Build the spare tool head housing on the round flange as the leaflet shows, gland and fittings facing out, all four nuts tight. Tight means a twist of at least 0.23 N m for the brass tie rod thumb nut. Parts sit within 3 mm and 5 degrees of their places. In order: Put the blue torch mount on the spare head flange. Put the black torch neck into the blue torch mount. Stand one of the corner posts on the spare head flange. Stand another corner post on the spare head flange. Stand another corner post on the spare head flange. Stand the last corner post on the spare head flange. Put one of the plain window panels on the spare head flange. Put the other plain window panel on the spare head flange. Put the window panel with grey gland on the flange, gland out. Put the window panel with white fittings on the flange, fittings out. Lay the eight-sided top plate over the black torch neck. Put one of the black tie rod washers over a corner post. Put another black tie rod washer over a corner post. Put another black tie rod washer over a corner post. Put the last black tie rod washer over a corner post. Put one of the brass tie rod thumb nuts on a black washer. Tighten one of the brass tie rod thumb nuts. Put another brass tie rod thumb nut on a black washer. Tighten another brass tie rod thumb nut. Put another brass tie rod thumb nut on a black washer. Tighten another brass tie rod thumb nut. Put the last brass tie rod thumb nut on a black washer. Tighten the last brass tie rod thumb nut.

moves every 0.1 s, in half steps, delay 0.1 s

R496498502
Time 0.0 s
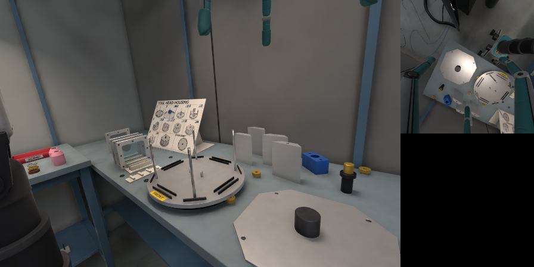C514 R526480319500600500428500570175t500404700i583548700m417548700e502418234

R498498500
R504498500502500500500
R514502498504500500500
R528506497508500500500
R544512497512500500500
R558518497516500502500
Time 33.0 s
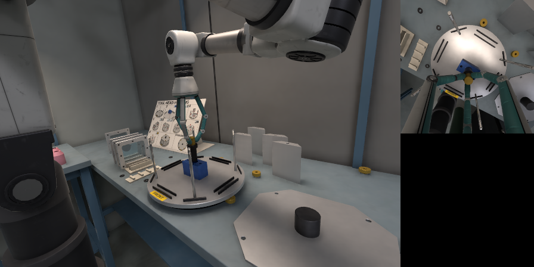C514 R488540398499600502572503431015t500489699i514509699m487508699e545478329

R498512500
hold
hold
hold
hold
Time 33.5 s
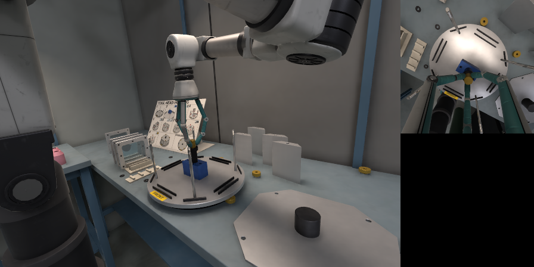C514 R488543398499600502572502431015t500489699i514509699m487508699e545479329

R496522500
R496544500
R496556500
R498552500
R498538500
R498524500
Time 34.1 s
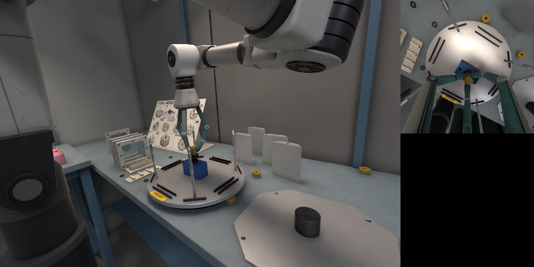C514 R488550398499600502572502431015t500489699i514509699m487508699e544483328

R498512500
hold
hold
hold
Rt501510496i486490494m512492495
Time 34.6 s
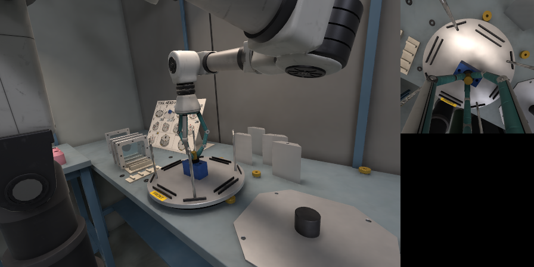C514 R488553398499600502572503431015t500489699i514509699m487508699e544484327

R496496500t500500501i500500501m500500501
R496490500t500499500i501500500m499500500
R496484500t500499500i501501500m499501500
R498470500t500499499i501501499m499501499
R502454502t500498499i502501499m498501499
R522446518t500490500i507503500m493504500
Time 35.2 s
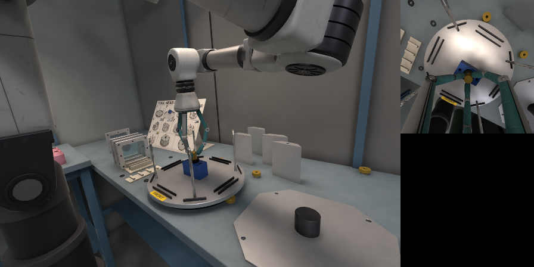C514 R488551398499600502572503431021t500486699i516510700m485509699e544484327

R547446537498494500500t500485500i511506500m488506500
R581452564496472496500t500482500i514508500m485508500
R604456580492448490500t500488500i509505500m490506500
R620464592492426486500i504502500m496502500
R626470599490414482500
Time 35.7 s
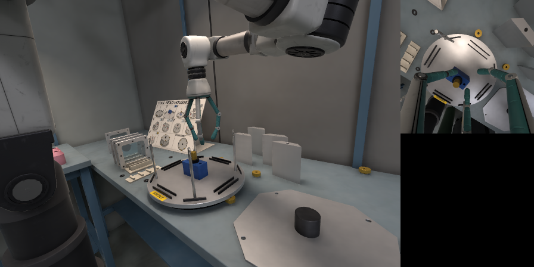C514 R501542407501600500582499443059t500465699i531518699m469518699e545476330

R630476601492408480500
R632480601496406478500
R632486599498406478500
R632490597502406478500
R632496595504404478500
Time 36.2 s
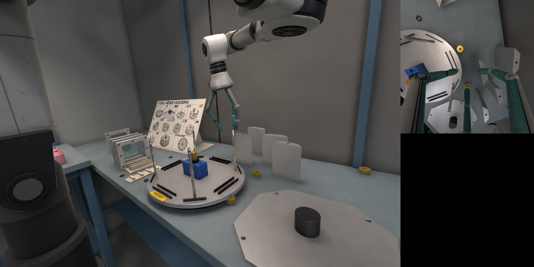C514 R530538428515599501599485506059t500464699i531518699m469518699e542464341

R632500593506408478500
R628508589508420480500
R616512580506440484500
R591514564506462490500
R561512545
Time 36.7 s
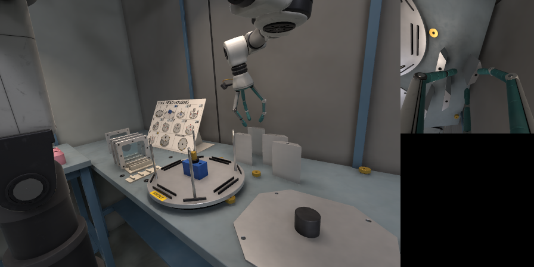C514 R553539444522597513583475549059t500464699i531518699m469518699e539462345

R533508527
R518504514
hold
hold
R498498502500500498500
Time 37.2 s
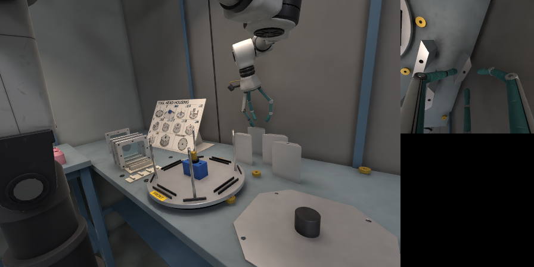C514 R560541449522596515580473554059t500464699i531518699m469518699e536463349

hold
hold
hold
R496512500
R496526500
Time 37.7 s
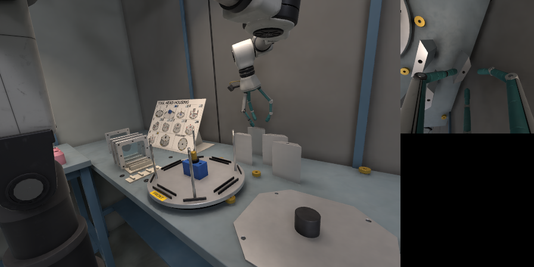C514 R560541450523596515580473554059t500464699i531518699m469518699e536463350

R496540500500498500500
R496544500
R494544498
R492538498
R492528496
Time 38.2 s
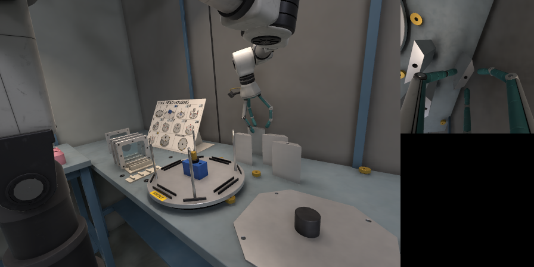C514 R559549450522596515580473554059t500464699i531518699m469518699e535466350

R492516496
hold
R494500498
hold
hold
hold
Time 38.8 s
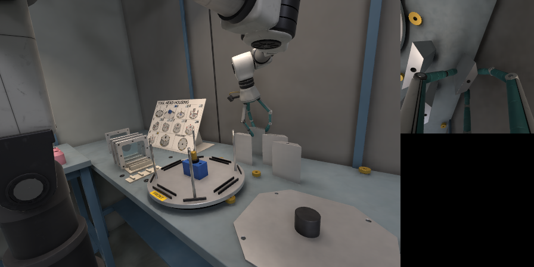C514 R559552449522596515579473554059t500464699i531518699m469518699e535468350

Rt500514500i490494500m510495501
Rt500510502i488493500m512493500
Rt500511502i490494500m511494500
Rt500512500i494497500
Rt500515499i498499500m501499500
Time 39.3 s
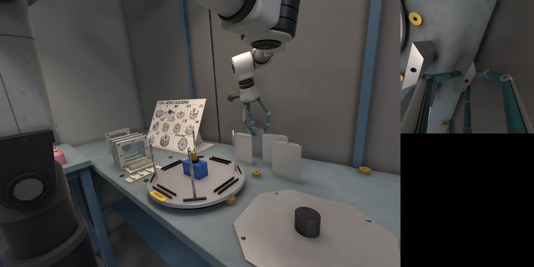C514 R559552449522596515579473554032t500477701i520512700m481511699e535468350

Rt500516498
Rt500518497i499496499m501496500
Rt500521494i499491498m501492499
Rt500523492i499486497m502487498
Rt500523491i498482495m502482496
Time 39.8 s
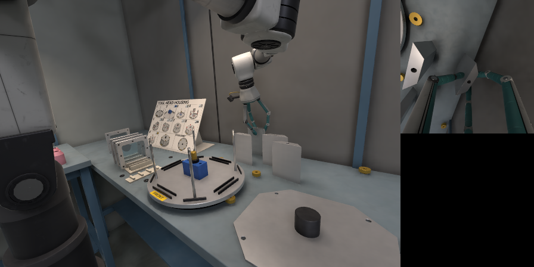C514 R558552449522596515580473554031t500486702i520516700m480516700e535469350

R498496500t500523491i497479495m503479495
hold
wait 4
R498496500
hold
hold
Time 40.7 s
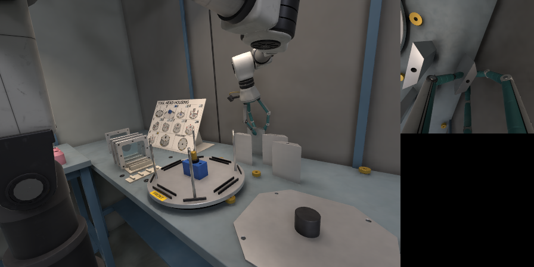C514 R558552449522596515580473554030t500483702i520513699m481513699e535469350

R498484500
R496472500
R492454498502502498500
R482436498502506498500
R472414495500522500500
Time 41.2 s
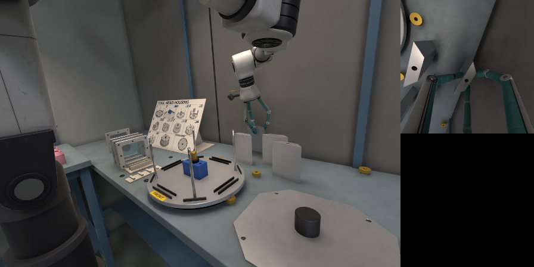C514 R559549449522596515580473554029t500483702i520511699m481511699e536467349

R462392495500542500500
R452382495500560502500
R448382495500572502500
R444388493500578502500
R442392493500582502500
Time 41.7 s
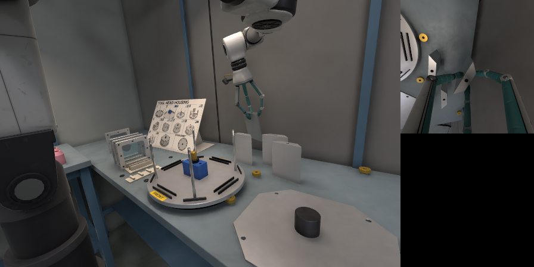C514 R553531448525596509591473531029t500483702i520511699m481511699e535457352

R436396491500584502500
R430400487502584502500
R424406484502584502500
R418414482502584502500
R412424480502584502500
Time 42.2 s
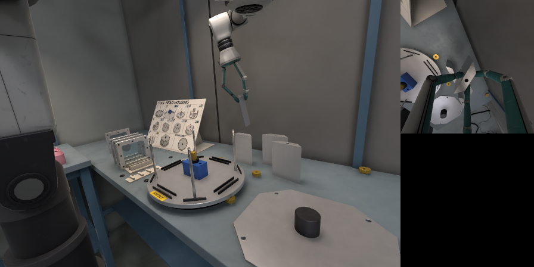C514 R541512446525597496594475478029t500483702i520511699m481511699e528447359

R404434476502584502500
R399446474502584502500e472472521
R395458472502584502500e476464516
R391474470502584502500e482458508
R389486470502584502500e486456502
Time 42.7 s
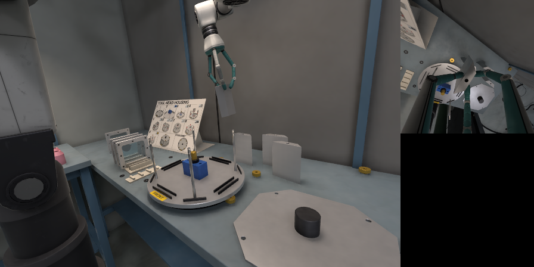C514 R521500440517597485564478427029t500483702i520511699m481511699e522439363

R389500470502584502500e488466504
R391510470502584502500e494486502
R391520472502578502500e498504502
R395526474502568502500
R412524480502548502500
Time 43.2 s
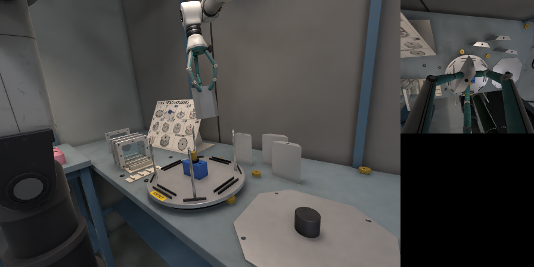C514 R501501435507598481521480404029t500483702i520511699m481511699e521435363

R434518485500528500500
R458508491500514500500
R474502495
R486500498
hold
